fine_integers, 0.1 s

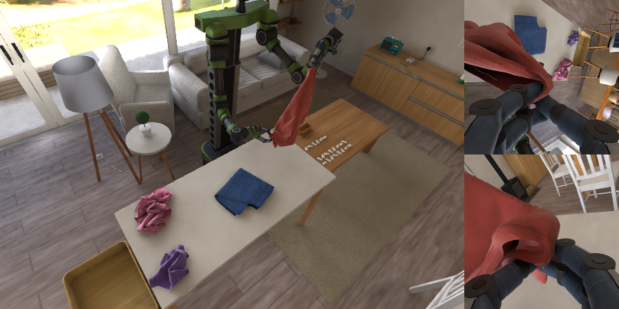R 628 -181 1034, 72 62 -30, 50 -77 -40, 0, tips 0 -6 145, 12 5 147, -12 4 147. L 596 77 1449, 13 -71 -70, 12 -69 72, 0, tips 0 2 144, 12 -5 148, -12 3 144. Base. Camera 1319 -1135 2140, -49 45 -75, 62 78 5
62762,-18065,103393,-21004,-2940,-13056,0,0,-593,14537,1152,531,14747,-1151,378,14662,59584,7699,144862,23346,2049,867,0,0,243,14413,1151,-526,14797,-1151,333,14374,0,0,0

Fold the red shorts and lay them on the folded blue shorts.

62882,-20361,106919,-21237,-2306,-12417,0,0,2692,12286,1152,-2243,13126,-1151,-2200,13084,59770,9859,142282,23660,2199,983,35,0,-2688,12311,1152,2464,13020,-1151,2235,13178,0,0,0
